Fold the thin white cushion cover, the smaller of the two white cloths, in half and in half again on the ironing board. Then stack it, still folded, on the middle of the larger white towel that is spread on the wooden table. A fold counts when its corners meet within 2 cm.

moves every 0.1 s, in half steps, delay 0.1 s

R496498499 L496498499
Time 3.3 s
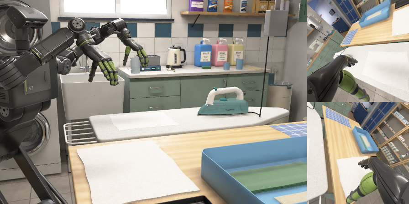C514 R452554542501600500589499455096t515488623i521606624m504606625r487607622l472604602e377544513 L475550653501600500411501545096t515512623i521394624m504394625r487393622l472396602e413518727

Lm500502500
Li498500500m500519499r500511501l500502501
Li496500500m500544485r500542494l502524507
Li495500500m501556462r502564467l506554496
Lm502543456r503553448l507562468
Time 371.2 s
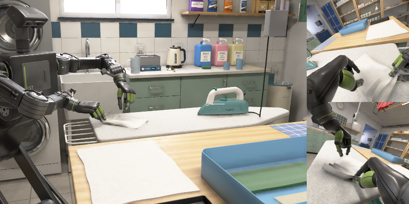C514 R439613611555580525583452472000t517539626i516554626m507545563r490543556l478542551e388576530 L463602627490595469424513564016t515474625i515432626m506456575r490460566l479461560e424558729

L464498518505494505500
L464500518505494505500
L464504518503496505500
L464504516503496505500
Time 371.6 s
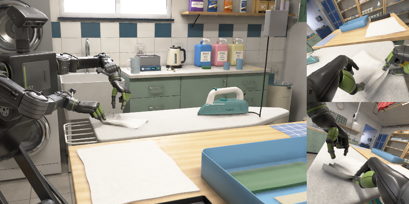C514 R439613611555580525583452472000t517539626i516554626m507545563r490543556l478542551e388576530 L456602631488595472421508561028t515483624i515424625m506456575r490460566l479461560e420557733

L464506516505496505500
L469506514505496505500
L473506511503496505500
L480506506503496505500
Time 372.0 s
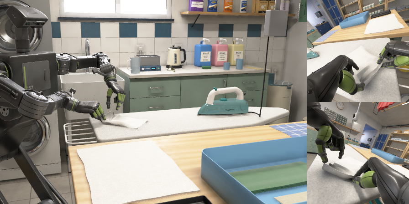C514 R439613611555580525583452472000t517539626i516554626m507545563r490543556l478542551e388576530 L449604635485595474419504559028t515483624i515424625m506456575r490460566l479461560e416556735

L489512504
L494520501
L496524499
L496524499
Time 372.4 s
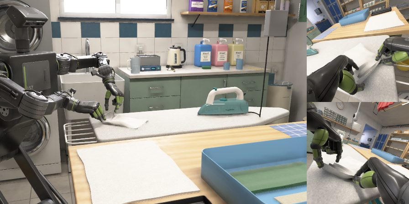C514 R439613611555580525583452472000t517539626i516554626m507545563r490543556l478542551e388576530 L447608636484595475418502558028t515483624i515424625m506456575r490460566l479461560e415556736

L496520499
L498514500
L498510498
L498508498
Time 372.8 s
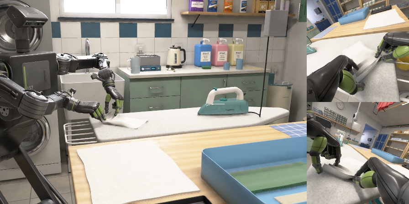C514 R439613611555580525583452472000t517539626i516554626m507545563r490543556l478542551e388576530 L447612636484595475418502558028t515483624i515424625m506456575r490460566l479461560e416556736

L498504500
L496502499
hold
hold
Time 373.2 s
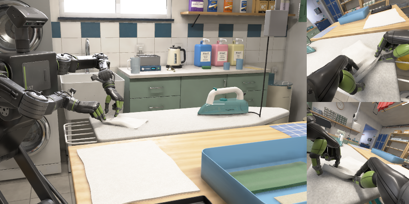C514 R439613611555580525583452472000t517539626i516554626m507545563r490543556l478542551e388576530 L447614635484595475418502558028t515483624i515424625m506456575r490460566l479461560e416557735

L498498500
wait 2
L498498500502500500500
L498500500504500503500
hold
L498498498
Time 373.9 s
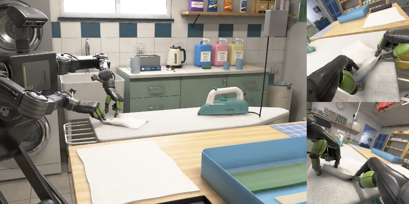C514 R439613611555580525583452472000t517539626i516554626m507545563r490543556l478542551e388576530 L447614636483596476418500558028t515483624i515424625m506456575r490460566l479461560e417557735

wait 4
L498500500
hold
hold
L496500499
Rt500519493i503481493
R500498498t500511496i502489496m500499504r500498502l501499502
R502496498t498500498i498501499m500499509r500498506l500499503
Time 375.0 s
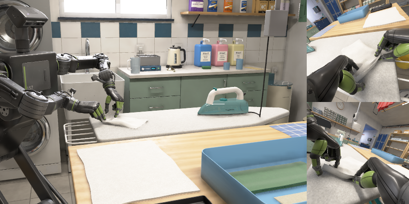C514 R439613611555580525583452472000t517539626i518554626m507545563r490543556l478542551e388576530 L447614636483596476418500558028t515483624i515424625m506456575r490460566l479461560e417557735

R502496498t497495499i495509500m500500508l500498505
R503496496t499495498i497511499m500500506r500499505e502492498
Ri498511498m500500504r500500502e502492498
R500496498t500498500i500504499r500500502l500500502
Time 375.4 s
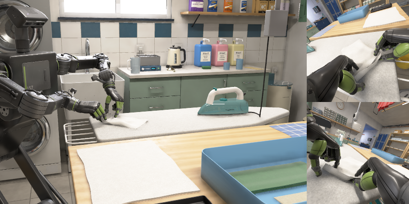C514 R440613611555580525583452472002t515535624i516558626m507544571r490541562l478540556e388576529 L447614636483596476418500558028t515483624i515424625m506456575r490460566l479461560e417557735

Rr500500502 L495500503
Rt500503500r500500503l501499503 L495500507
Rt501510498i501493498m500500498r499500500l501500500 L494500509
Rt501514496i501488496m500500497r500500497l501501498 L494500509i499502500
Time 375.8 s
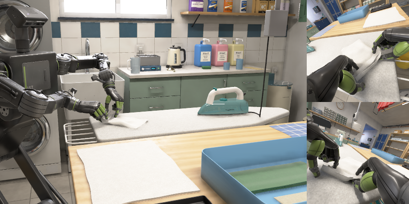C514 R440612610555580525583452472005t515533624i516562625m507544574r490540565l478539558e388575529 L447614636483596476418500558028t515483624i515423625m506456575r490460566l479461560e416557736

Rt501510497i501490497m500500497r500500497l501500497 L494500509
Rt500504498i500496499m500500497r500500497l501500498 L494500509t500499500
Rt500501500i500499500m500500497r500500497l500500498 L494500509
Rt499500500i500500501m500500497l500500498 L494500509t500499500
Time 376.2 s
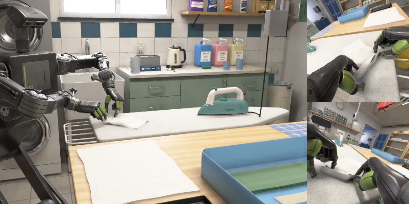C514 R440612610555580525583452472000t516540622i516556623m507544571r490540562l479540556e388575529 L446614638483596476418500558028t515483624i515423626m506456574r490460566l479461560e414556737

Rt500499501i500502501m500500497r500500497l500500498 Lt500501500i500503500
Rt500499501r500501499l500501499 Lt500501500
Rr500501500l500501500
Rt500499501i500502501m500500502r500501502l500500502 Li500504499
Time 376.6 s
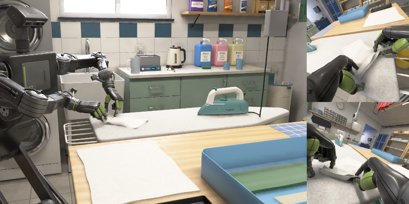C514 R440612610555580525583452472000t515539623i516557624m507544567r490540559l479540554e388575529 L446614639483596476418500558028t515483624i515423626m506456574r490460566l479461560e413555738

Rt500499500r500500503
Rm499500503l501499503
Rm499500503r500500502
Rr500500502
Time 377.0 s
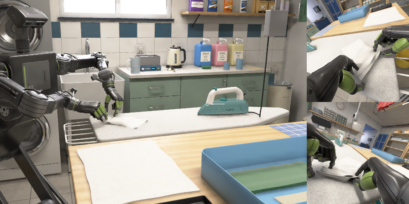C514 R440612610555580525583452472000t515538624i516559625m506544570r490541562l479540557e388575529 L446614639483596476418500558027t515482624i515425625m506456574r490460566l479461560e413555738

Ri499500500m500500502l500500501
Rt500502500i500498499l500500501
R496498501t501508498i501491497 L498498500i499501500
R495500503t501515495i502485495m500500497r500500497l500500498 Lt500499500i500501500
R495500505t502517493i503484493 L501496506t500494499i500505500m500501499r500500499l500500499
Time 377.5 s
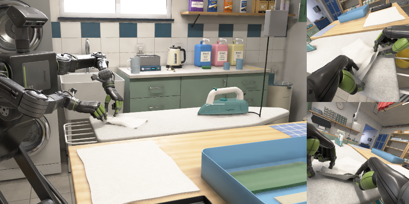C514 R440612611555580525583452472000t516540623i516556624m506544572r490541564l479539558e388575530 L446614639483596476418500558027t515483624i515425625m506456574r490460566l479461560e413555738

R493500503m500500497 L502496513500502500500t500489498i501510499m500500497r500500497l500500497
R494500501i503484493m500500497r500500497l501501498 L499496514502506502500t500497500i500502500m500501500r500499500l500500501
R494500499m500500497l501501498 L498496512502508502500t500495500i500505500l500500501
R496500499m500500497r500500497l501501498 L493496507502506502500t500504501i500497501m500500502r500500502
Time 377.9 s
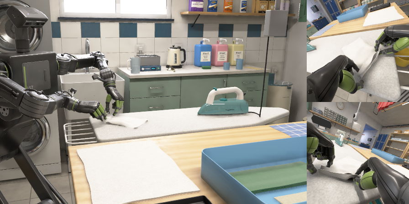C514 R439613611555580525583452472000t517541623i518556624m506544568r490541560l479540555e388576530 L446614642481595477420499560017t515476624i516430625m506457573r490460565l479461559e411554739

Rm500500497r499501497l500500498 L488496500t500495499i500506499m500499500r500500499l500500499
Rm500500497l500500498 L487496493t500502500i500499500m500499501r500501500l501500500
Rm500501498 L490498490l501500500
Rm500501498r500501499l500501499 L492498488t500503501r500500501l500500501
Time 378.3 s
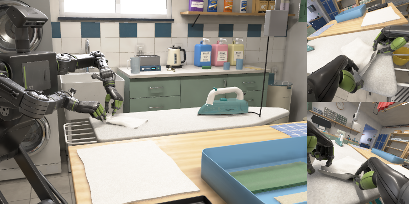C514 R439613611555580525583452472000t516541623i517556624m506544564r490541557l479541552e388576530 L444614642480595478421498562015t515475624i516432625m506456574r490460565l479461559e410554739

Rl500501499 L492498486
Rr500501499 L495498485
Rr500501499 L494498487
hold
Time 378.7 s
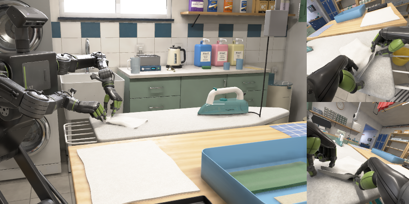C514 R439613611555580525583452472000t516541623i517556624m506545563r490542556l478542551e388576530 L444614639480595478421498562019t515477624i516430625m506456575r490460566l479461560e412555738

hold
hold
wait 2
L504500499495500493500
L507502497492500488500
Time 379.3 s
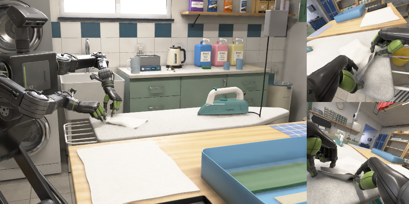C514 R439613611555580525583452472000t516541623i517556624m506545562r490543556l478542551e388576530 L443614639480595478421498562019t515477624i516430625m506456575r490460566l479461560e413555737

L502502498493500493500
L498504500t500494500i500504500
L500504498
L503504494
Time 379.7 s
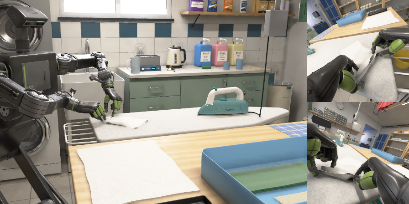C514 R439613611555580525583452472000t516541623i517556624m506545562r490543556l478542551e388576530 L445614638485595474421504562019t515477624i516431625m506456575r490460566l479461560e412555738

L505504493t499493499i499504500
L505504493
L505504495t499494499i500504500
L505504495t499495500i500505500
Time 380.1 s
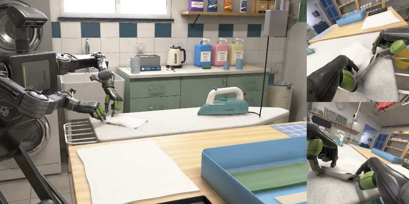C514 R439613611555580525583452472000t516541623i517556624m506545562r490543556l478542551e388576530 L445614638485595474421504562012t516473625i515435625m506456575r490460566l479461560e413555737

L505502495
L505502493t499495500i501504500
L507502493500500498500t499494499i501505500
L505502495t499494499
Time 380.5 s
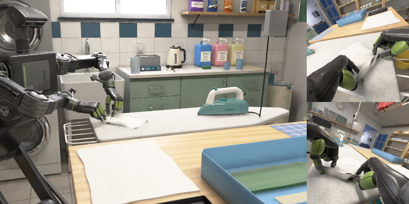C514 R439613611555580525583452472000t516541623i517556624m506545562r490543556l478542551e388576530 L447614637485595474421504562007t516470625i516440625m506456575r490460566l479461560e414556737

L505500495t498494500i500505500
L503498494i500505500
Lt499495500i500505500
L500500498t500493499i501506499
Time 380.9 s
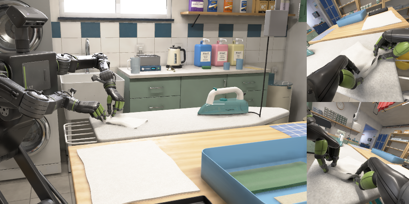C514 R439613611555580525583452472000t516541623i517556624m506545562r490543556l478542551e388576530 L448614636485595474421505562000t516466625i516445626m506456575r490460566l479461560e415557736

Lt500493499i501506498
Lt499493499i501506498
Lt500494498m500500499
Lt500486495i502513495m500500497r500500498l500500498
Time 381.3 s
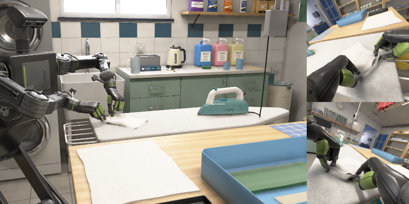C514 R439613611555580525583452472000t516541623i517556624m506545562r490543556l478542551e388576530 L448614636485595474421505562000t516463625i516448626m506456575r490460566l479461560e415557736

Lt502479492i504521492r500500497l501500497
Lt501477491i504522490m500500497
Lm500500497r500500497l501499497
Li504521490m500500497r500500497
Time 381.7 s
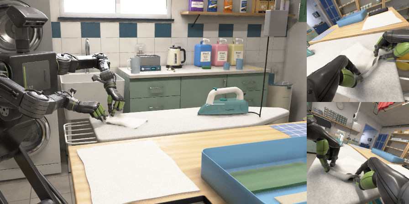C514 R439613611555580525583452472000t516541623i517556624m506545562r490543556l478542551e388576530 L448614636485595474421505562000t516463625i517449625m506456571r490460563l479461557e415557736

Lt501477491m500500497l500500498
Lm500500497r500500497l500500498
Lm500500497l500500498
Lm500500497r500499497l500499498
Lm500500497l500499498
Lm500500497r500499498l500499498
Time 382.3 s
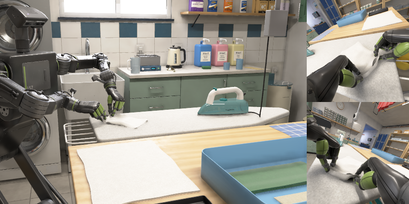C514 R439613611555580525583452472000t516541623i517556624m506545562r490543556l478542551e388576530 L448614636485595474421505562000t516463625i517449626m506456566r490460558l479460553e415557736

R500494498 L498494498m500499498
R503488496502500502500 L503486496r499499499l500499499
R505484495 L505480495i504521490m500499499r499499499l500499499
R507482493502500502500 L507478493t501484494i503515494
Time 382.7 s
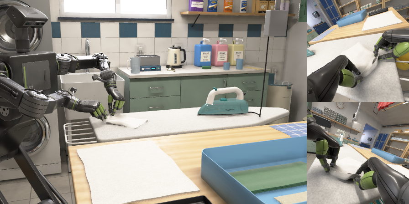C514 R440611611554580525584453472000t516541623i517556624m506545562r490543556l478542551e388575530 L449612635485595474421504562000t516463625i517449626m506455563r490459557l478459551e416557736

R507480495 L507478493t500488496i502511496r500499499
R509480496502500502500e505478497 L509478494r500498499
R509478494 L511476494500498500500
R509478494500502502500 L512476492500496500500
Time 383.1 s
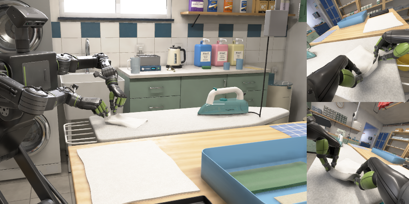C514 R442608610552581526584454472000t516541623i517556624m506545562r490543556l478542551e389572529 L451608634485595474421504561000t515462625i518448626m506455563r490457556l478458551e417557735

R509476494502502502500 L512476490
R511476494502502502500 L514474492500498500500
R507484495 L511480494500498500500
R500492498
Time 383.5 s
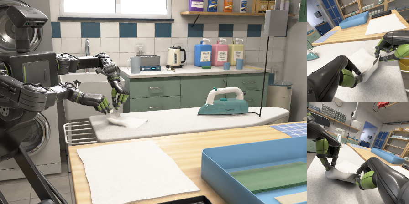C514 R445603609551582526585456470000t516541623i517556624m506545562r490543556l478542551e389569528 L455603633486595474420504560000t514462625i517448626m506455563r490457556l478458551e419557733

R498496500500500500500
hold
hold
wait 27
R512492492501502504500 L512492492502498500500
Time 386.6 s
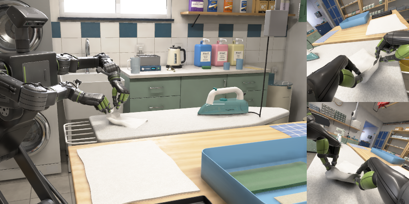C514 R445603609551582526585456470000t516541623i517556624m506545562r490543556l478542551e389569528 L455603633486595474420504560000t514462625i517448626m506455563r490457556l478458551e420557733

R527484485504502509500 L527486485502496502500
R536482480506502511500 L534484482502496502500
R534486480504502511500 L534486482504496503500
R534488482504502511500e501478496 L534488482504496503500
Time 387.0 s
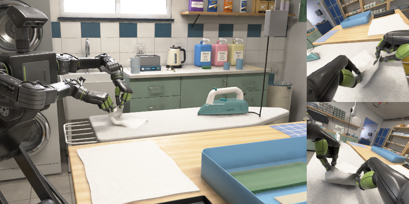C514 R450601607547584527587462468000t516541623i517556624m506545562r490543556l478542551e388567526 L460601630485595474419503558000t514462625i517448626m506455563r490457556l478458551e424558730

R534490482504502511500 L534490482504496503500
R536494480504502511500 L536494482502496502500
R538498481504502511500 L536500482502496502500
R538502481504500509500 L536504482504496503500
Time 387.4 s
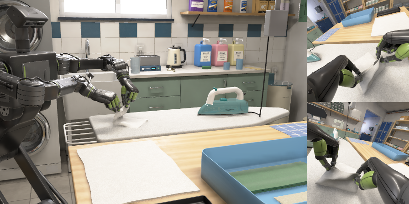C514 R458600603540587529589471466000t516541623i517556624m506545562r490543556l478542551e388563525 L468599627483595476417499556000t514462625i517448626m506455563r490457556l478458551e430559724

R536504480504500509500e504490503 L536504482503498505500
R536508480504502509500 L534508482503498505500
R536510482504502509500 L534510482504496503500e522504472
R532512484504502509500 L532512484502496502500e519498473
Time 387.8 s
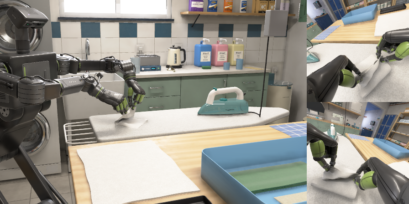C514 R466602599533589531591479465000t516541623i517556624m506545562r490543556l478542551e389562526 L476601623480595478416495554000t514462625i517448626m506455563r490457556l478458551e435561717

R530514483504500509500 L529514485502498502500e517504475
R527518487504500509500 L527518487502498502500
R527518487502500509500 L525518486502498502500
R525518486503500507500 L525518488502498500500
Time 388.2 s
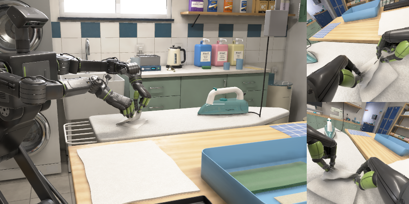C514 R474605596527590534592486464000t516541623i517556624m506545562r490543556l478542551e390562528 L483605620478595478415492552000t514462625i517448626m506455563r490457556l478458551e439562712

R521516488503500507500 L522518490502498500500
R511510494 L512510492502498500500
hold
hold
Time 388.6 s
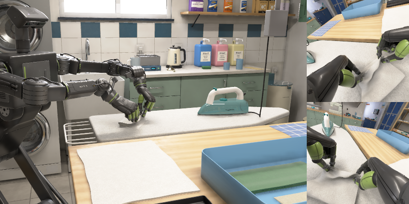C514 R478609594522591535593492464000t516541623i517556624m506545562r490543556l478542551e391563530 L488609618477595479415490551000t514462625i517448626m506455563r490457556l478458551e442564708

hold
hold
hold
R501502496502500502500 L505502495500498500500
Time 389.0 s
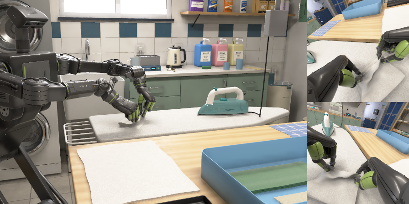C514 R478609594522591535593492464000t516541623i517556624m506545562r490543556l478542551e391564530 L488608618477595479414490551000t514462625i517448626m506455563r490457556l478458551e442564708

R503508496 L512508492502498502500
R502510498502498502500 L512510492502496502500
R500510498502498502500 L509508496
R498510498 L507508497500496500500
